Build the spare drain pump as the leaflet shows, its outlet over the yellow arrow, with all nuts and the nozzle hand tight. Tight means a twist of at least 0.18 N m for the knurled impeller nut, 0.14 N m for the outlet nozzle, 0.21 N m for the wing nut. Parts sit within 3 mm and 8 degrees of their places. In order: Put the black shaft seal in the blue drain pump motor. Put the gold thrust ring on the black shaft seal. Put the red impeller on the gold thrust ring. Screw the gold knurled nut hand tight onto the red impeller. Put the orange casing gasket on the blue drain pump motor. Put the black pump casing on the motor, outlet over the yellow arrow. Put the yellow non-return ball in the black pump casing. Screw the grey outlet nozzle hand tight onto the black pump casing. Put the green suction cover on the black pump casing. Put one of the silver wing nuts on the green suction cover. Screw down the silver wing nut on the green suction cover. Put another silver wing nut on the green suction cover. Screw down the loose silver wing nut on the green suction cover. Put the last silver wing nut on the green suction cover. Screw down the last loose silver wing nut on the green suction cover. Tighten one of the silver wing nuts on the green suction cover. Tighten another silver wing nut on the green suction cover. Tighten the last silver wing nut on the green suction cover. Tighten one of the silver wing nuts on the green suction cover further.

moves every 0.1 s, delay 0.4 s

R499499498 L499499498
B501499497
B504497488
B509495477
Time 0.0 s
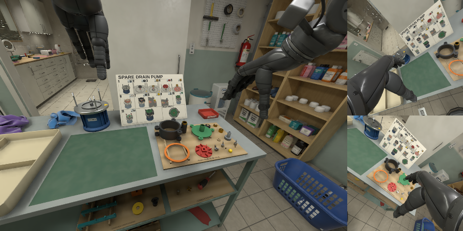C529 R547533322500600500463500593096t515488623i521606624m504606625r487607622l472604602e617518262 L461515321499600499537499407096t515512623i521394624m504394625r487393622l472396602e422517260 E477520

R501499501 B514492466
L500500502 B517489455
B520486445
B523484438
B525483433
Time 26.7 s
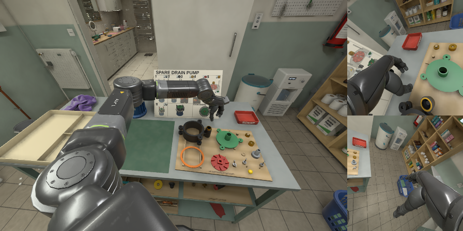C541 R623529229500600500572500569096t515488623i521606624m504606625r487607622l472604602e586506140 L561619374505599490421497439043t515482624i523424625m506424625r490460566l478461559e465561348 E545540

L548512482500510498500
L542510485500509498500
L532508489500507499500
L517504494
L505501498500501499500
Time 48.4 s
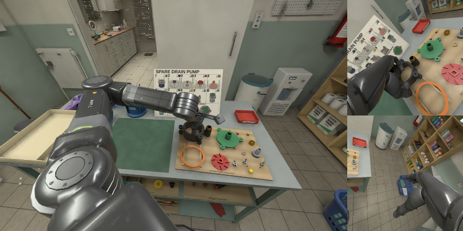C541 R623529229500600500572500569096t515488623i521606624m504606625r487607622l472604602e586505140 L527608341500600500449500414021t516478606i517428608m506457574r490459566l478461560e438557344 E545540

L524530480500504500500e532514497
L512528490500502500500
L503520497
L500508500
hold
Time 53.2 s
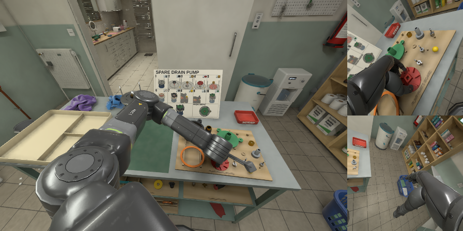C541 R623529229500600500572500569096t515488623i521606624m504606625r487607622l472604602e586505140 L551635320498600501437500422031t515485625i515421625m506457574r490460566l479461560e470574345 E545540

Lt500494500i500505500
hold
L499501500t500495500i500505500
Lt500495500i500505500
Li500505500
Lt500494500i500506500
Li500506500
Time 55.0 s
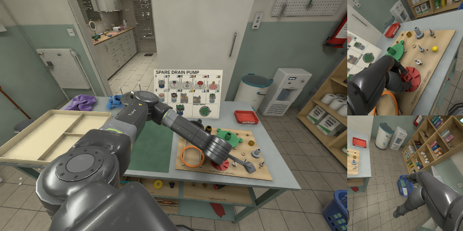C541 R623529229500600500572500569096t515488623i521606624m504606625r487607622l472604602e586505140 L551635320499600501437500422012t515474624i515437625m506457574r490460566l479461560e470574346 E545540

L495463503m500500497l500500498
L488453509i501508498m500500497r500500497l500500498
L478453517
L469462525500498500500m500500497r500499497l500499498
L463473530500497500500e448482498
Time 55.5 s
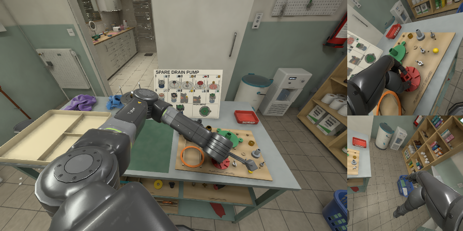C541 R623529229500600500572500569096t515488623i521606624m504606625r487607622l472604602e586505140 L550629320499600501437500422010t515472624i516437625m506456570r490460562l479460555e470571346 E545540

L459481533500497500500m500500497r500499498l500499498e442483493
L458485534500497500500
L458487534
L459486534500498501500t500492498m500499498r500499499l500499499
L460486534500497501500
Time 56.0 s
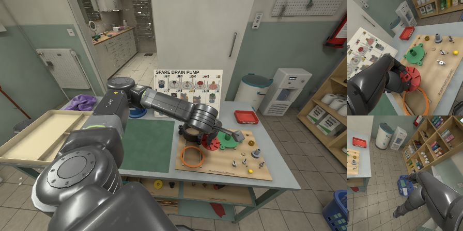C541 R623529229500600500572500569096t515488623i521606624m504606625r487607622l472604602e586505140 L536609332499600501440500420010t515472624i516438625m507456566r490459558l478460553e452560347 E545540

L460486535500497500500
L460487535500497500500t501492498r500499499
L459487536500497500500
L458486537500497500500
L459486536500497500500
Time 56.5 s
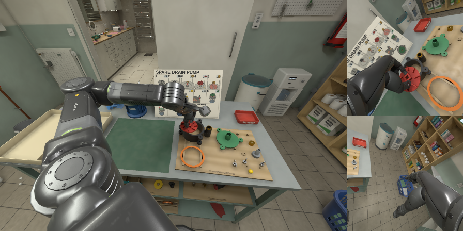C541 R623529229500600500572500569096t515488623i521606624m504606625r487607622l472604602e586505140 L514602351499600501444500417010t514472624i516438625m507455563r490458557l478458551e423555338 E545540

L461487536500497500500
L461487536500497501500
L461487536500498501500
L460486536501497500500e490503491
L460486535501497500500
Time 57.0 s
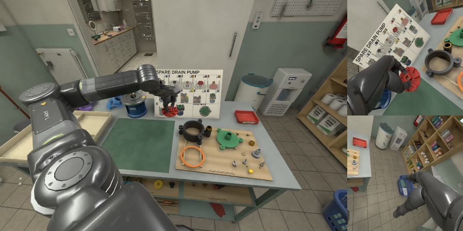C541 R623529229500600500572500569096t515488623i521606624m504606625r487607622l472604602e587505140 L492595370499600500448500414010t514471624i516438625m507455562r490457556l478458551e405554325 E545540

L460486534500497500500
L458487535500497501500
L458487535500497501500
L459488534
L460488533501498500500
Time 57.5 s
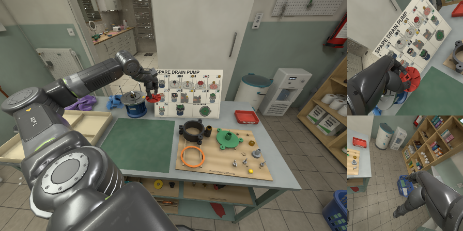C541 R623529229500600500572500569096t515488623i521606624m504606625r487607622l472604602e587505140 L470588390499600501452500412010t514471624i516438625m507455562r490457556l478458551e400554319 E545540

L461488533501497500500t503492499
L463491532501497500500
L469499528500497501500
L478508521
L490519512
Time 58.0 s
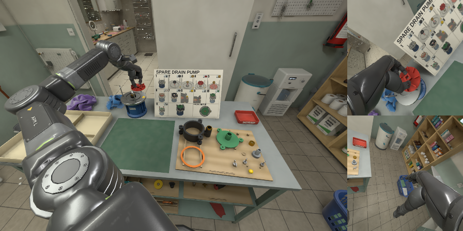C541 R623529229500600500572500569096t515488623i521606624m504606625r487607622l472604602e587505140 L447582408499600500456500410010t514471624i516438625m507455562r490457556l478458551e401554320 E545540

L497524504
L499523501t500492498
L500518499
L501509499
hold
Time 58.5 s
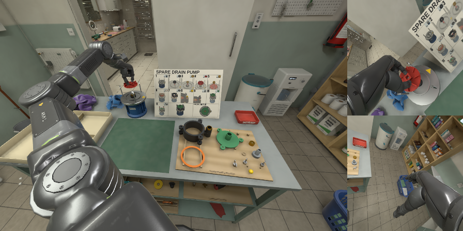C541 R623529229500600500572500569096t515488623i521606624m504606625r487607622l472604602e587505139 L435586419498600500459499409010t515472625i516438625m507455562r490457556l478458551e406553325 E545540

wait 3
L503499500
hold
L503499499
hold
hold
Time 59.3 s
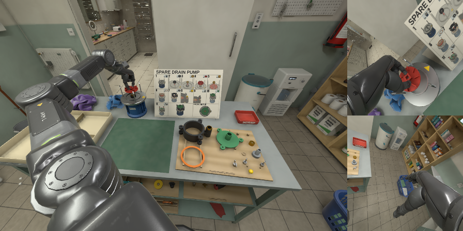C541 R624529229500600500572500569096t515488623i521606624m504606625r487607622l472604602e587505140 L434593419498600500459499409010t514471625i516438625m507455562r490457556l478458551e404554324 E545540

L501499500500499500500
L501500499499495499500
L501501498498492498500
L501501498
L501500499499498499500
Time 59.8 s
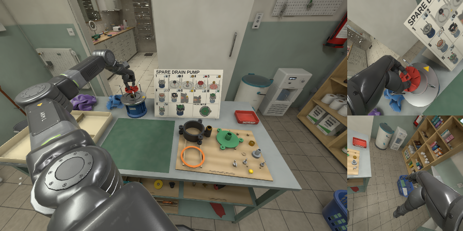C541 R623529229500600500572500569096t515488623i521606624m504606625r487607622l472604602e587505140 L435593419498600500459500409010t514471625i516438625m507455562r490457556l478458551e404554324 E545540

L501499500
hold
hold
L501500500500500501500
L501503500
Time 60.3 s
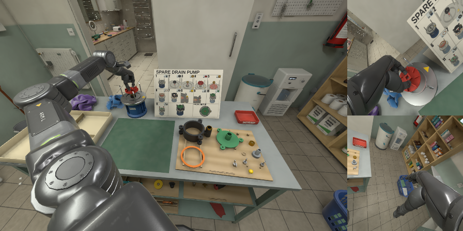C541 R623529229500600500572500569096t515488623i521606624m504606625r487607622l472604602e587505140 L435594419501600498467498406010t514471625i516438625m507455562r490457556l478458551e404554323 E545540

L501505500
L501505500
L501505500
L501504500
L501504499
L501504499
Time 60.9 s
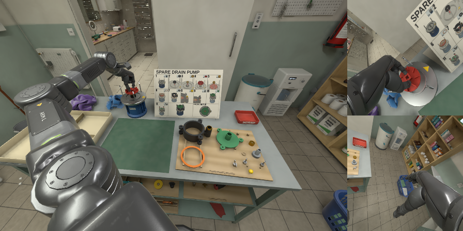C541 R623529229500600500572500569096t515488623i521606624m504606625r487607622l472604602e587505140 L435595419500600498467498406010t514471625i516438625m507455562r490457556l478458551e404554323 E545540

L501505500
L502504500
L502504500
L501504499
L501504499
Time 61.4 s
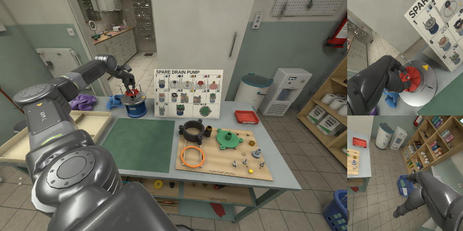C541 R624529229500600500572500569096t515488623i521606624m504606625r487607622l472604602e587505140 L435598419500600498467498406010t514471625i516438625m507455562r490457556l478458551e404554323 E545540

L501504500
L501499500
hold
hold
hold
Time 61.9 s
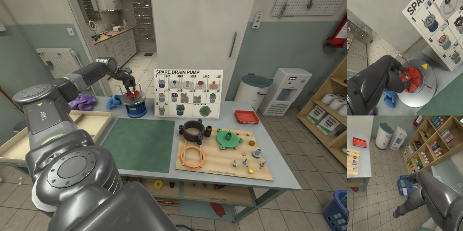C541 R623529229500600500572500569096t515488623i521606624m504606625r487607622l472604602e587505140 L435601419500600498467498406010t514471625i516438625m507455562r490457556l478458551e403554323 E545540

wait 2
Lt502493498i501507498
Lt501496499i500503499
Lt499500500i500499500
Lt500501500
Lt500502500i500498500
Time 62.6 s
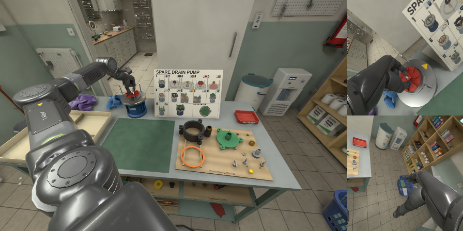C541 R623529229500600500572500569096t515488623i521606624m504606625r487607622l472604602e587505140 L434600419500600498467498406010t514471624i516438625m507455562r490457556l478458551e404554323 E545540

Lt500503500i500497500
Lt500504500i500496500
Lt500510500i499489500m500501505r500502503l500501501
Li499485500m500502507r500502506l501502505
Lt500509500i499485500m500502508r500502506l500502504
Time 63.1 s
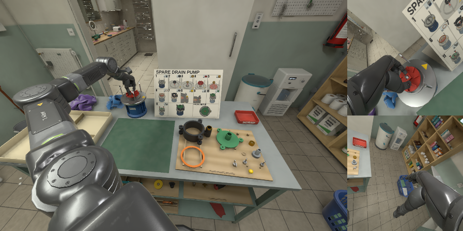C541 R623529229500600500572500569096t515488623i521606624m504606625r487607622l472604602e587505140 L434600419500600498467498406012t514473624i516436625m507455562r490457556l478458551e404554323 E545540

Lt501503500i500490500m500500506r500500503l501502504
Li500499500m500499505r500500502l500501504
Lt500499500i500504501r500501503l501500504
L502496499t500498500i500501501r500500504
L502492500t500494499i500504500r500500502
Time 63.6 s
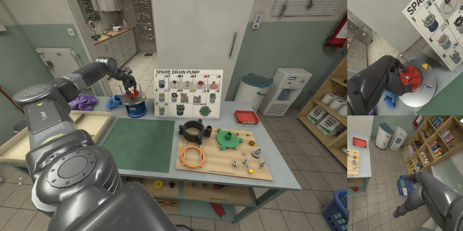C541 R623529229500600500572500569096t515488623i521606624m504606625r487607622l472604602e587505140 L434601419500600498467498406030t515484624i515420625m507457570r490460562l478460555e404554323 E545540

L502487500t501490499i501508499m500500497r500499498l500500498
L502484500
L502474500t500504501i500499500m500500501r500500501l500500501
L502461499l500500502
L513461494500501500500
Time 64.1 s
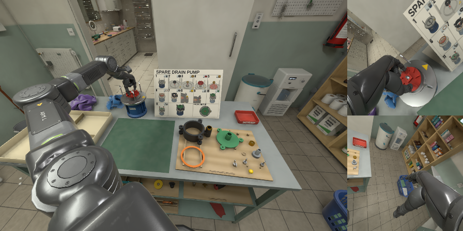C541 R623529229500600500572500569096t515488623i521606624m504606625r487607622l472604602e587505140 L435599419500600498467498406026t515480624i515422626m507456574r490460565l479461559e404554323 E545540

L530473488500503500500i500499500
L544491483500505501500
L551504480500506501500
L551512479500507500500
L550513478500507500500
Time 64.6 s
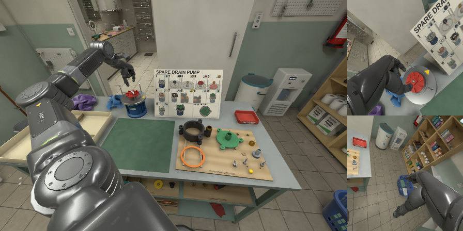C541 R624529229500600500572500569096t515488623i521606624m504606625r487607622l472604602e587505140 L438583417501600498466498406027t515482625i515424625m507456574r490460566l479461559e405553324 E545540

L550512478500506500500
L553513478500506500500
L553514479500506499500
L553515478500507499500
L550514478500507500500
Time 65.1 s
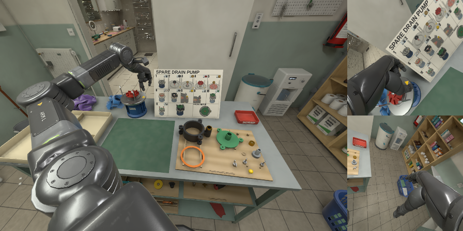C541 R623529229500600500572500569096t515488623i521606624m504606625r487607622l472604602e587505140 L467587405499600499454499411027t515482625i515424625m507456574r490460566l479461559e406553325 E545540

L551515477500507500500
L551514478500506500500
L550513479500506500500e523502517
L550513479500506500500
L551512477500507500500
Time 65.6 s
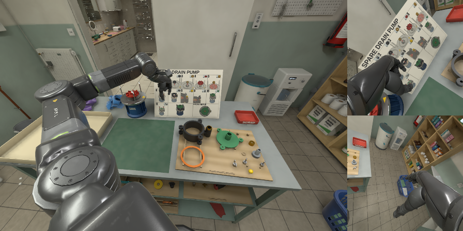C541 R623529229500600500572500569096t515488623i521606624m504606625r487607622l472604602e587505140 L491594394499600499445499417027t515482625i515424625m507456574r490460566l479461559e411555330 E545540

L549513476500507500500
L550513477501506500500
L549514478500506500500
L550514477500506500500e539505513
L549513478500506500500
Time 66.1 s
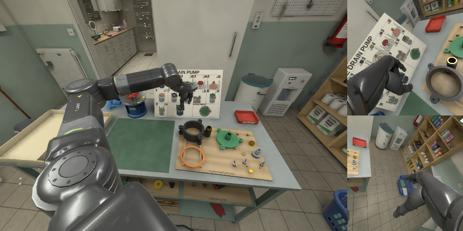C541 R623529229500600500572500569096t515488623i521606624m504606625r487607622l472604602e586505140 L518602381499600499435499424027t515482625i515424625m507456574r490460566l479461559e425557339 E545540

L550512478501507499500
L550514478500507499500
L551514478500506500500
L551514478501506500500
L550515477501506499500e546509497
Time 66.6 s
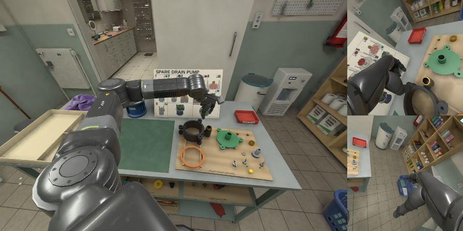C541 R623529229500600500572500569096t515488623i521606624m504606625r487607622l472604602e586505140 L547610368499600500426499433027t515482625i515424625m507456574r490460566l479461559e449562347 E545540

L549514477501506499500e545506495
L549512476500507500500
L549511478500506500500
L549511480501506499500
L541510483501505499500
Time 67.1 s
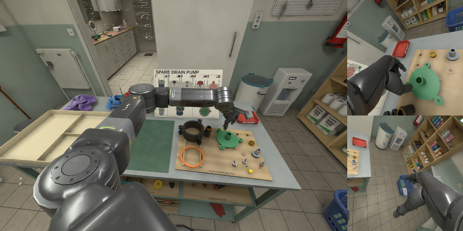C541 R623529229500600500572500569096t515488623i521606624m504606625r487607622l472604602e586505140 L571618357499600500419499441027t515482625i515424625m507456574r490460566l479461559e470566347 E545540

L530507487501504499500
L516503493500502499500
L506501497500501499500
hold
hold
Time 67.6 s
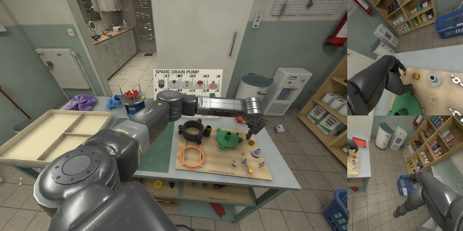C541 R623529229500600500572500569096t515488623i521606624m504606625r487607622l472604602e585505140 L596624346498600501413499450027t515482625i515424625m507456574r490460566l479461559e494570340 E545540

hold
hold
L498499500
L496499500
hold
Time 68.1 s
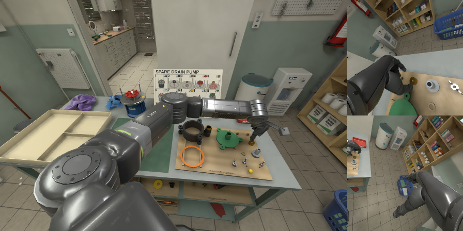C541 R623529229500600500572500569096t515488623i521606624m504606625r487607622l472604602e586505140 L599625344499600501413500451027t515482625i515424625m507456574r490460566l479461559e498571337 E545540

hold
hold
hold
Li500499500
Lt500506500i501494501m499500508
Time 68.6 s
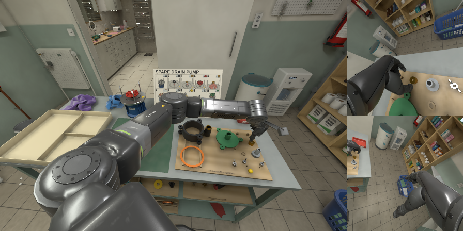C541 R623529229500600500572500569096t515488623i521606624m504606625r487607622l472604602e586505140 L599625345499600501413500451027t515482625i515424625m507456574r490460566l479461559e498571338 E545540

Lt500516501i503484502m498494527
Lt500521500i506476500m498467546
Lt500520499i506478498m499443541
Li506487497m500451523
Lt500510498m503473505
Lm502486499
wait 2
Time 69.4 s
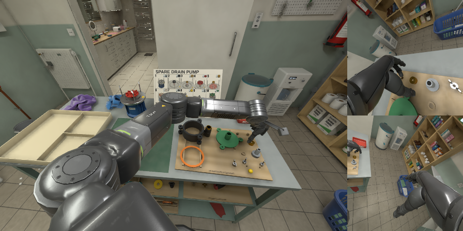C541 R623529229500600500572500569096t515488623i521606624m504606625r487607622l472604602e586505140 L599625344499600501413500451074t515503625i521400626m503428621r490460566l479461559e498571338 E545540

Lm500498500
hold
hold
hold
hold
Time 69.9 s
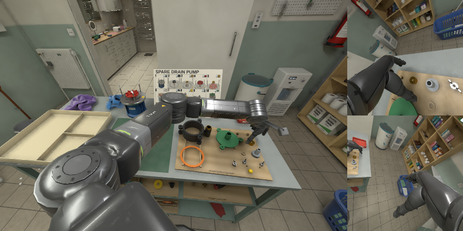C541 R623529229500600500572500569096t515488623i521606624m504606625r487607622l472604602e586505140 L599625344499600501413500451096t515512623i524398626m506393625r490460566l479461559e498571338 E545540

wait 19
Lt500490502i500503500m500505500
Lt500485502i500508500m500511500
Lt500485501i500508499m500512500
Lt500489500m500512500
Lt499491499i500507499m500512500
Lt499488500i500511500m500512500
Lt500487500i500513500m500512500
Lt500490500i500512500m500512500
Lt501500500i500501500m500501500
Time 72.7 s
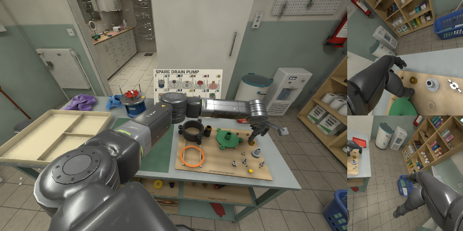C541 R623529229500600500572500569096t515488623i521606624m504606625r487607622l472604602e586505140 L599625344499600501413500451069t515493625i524409625m506410625r490460566l479461559e498571338 E545540

Lt500495499i500503500m500503499r500500498l500500498
Lt500499500i500504500m500503500r500500501l501500500
Li500503500m500503500r499500500
Li500501500r500500501l500500501
Lt500499500i500501500m500501500
L498503500t500494499i500504499m500503499r500500499l500500499
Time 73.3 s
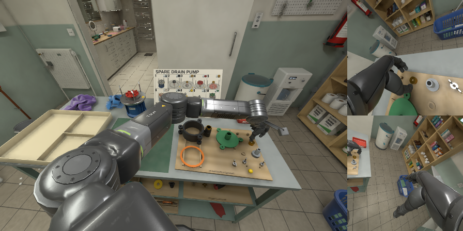C541 R623529229500600500572500569096t515488623i521606624m504606625r487607622l472604602e586505140 L599625344499600501413500451046t515483624i524422625m506422625r490460565l478461559e498571338 E545540

L498512499t500499500i500501500m500501500r500500501l501500500e500502499
L498518499
L498517499r500500501l500500501
L498515500
L498511500t500501500
L498506500
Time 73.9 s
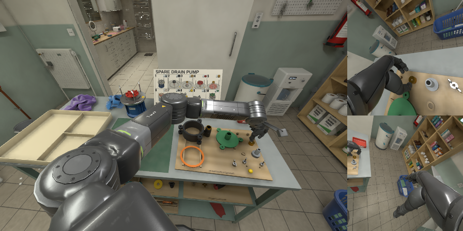C541 R623529229500600500572500569096t515488623i521606624m504606625r487607622l472604602e586505140 L598627344499600501413500451035t515477624i523428625m506427625r490460565l479461559e498572338 E545540

hold
hold
hold
Lt500495500i500505500m500505500
Lt500489500i500511500m500510500
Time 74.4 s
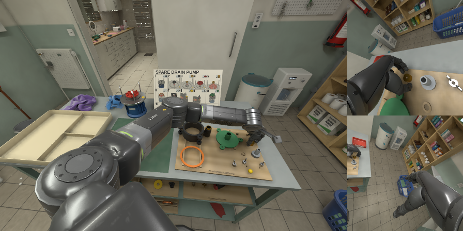C541 R623529229500600500572500569096t515488623i521606624m504606625r487607622l472604602e586505140 L598635344499600501413500451039t515480624i524426625m506426625r490460566l479461560e498575337 E545540

Lt500488500i500512500m500512500
Lt500498500i500501500m500501500
Lt501493498i500503499m500502499r500500499l500500499
Lt502486495i499506497m500505497r500500497l501500497
Lt502480493i499510497m500509496
Lt502482494m500507497r500500497
